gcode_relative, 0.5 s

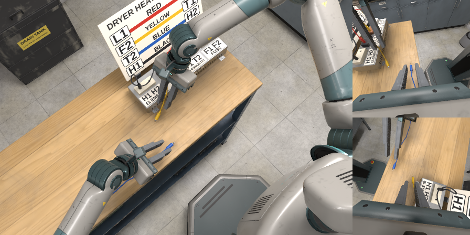R 555 2 106, -5 38 -92, 99 13 0, 22. L 447 104 74, -3 -71 -71, -100 4 0, 27. Base. Camera 248 229 1008, 25 -23 -94, -68 -73 0

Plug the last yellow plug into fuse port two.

T1 G91 G1 X2.8 Y18.9 Z-23.8 A-1.1 B0.3 C0.7 S22.0
T2 G91 G1 X0.5 Y0.6 Z0.1 A-0.2 B0.0 C0.3 S26.6
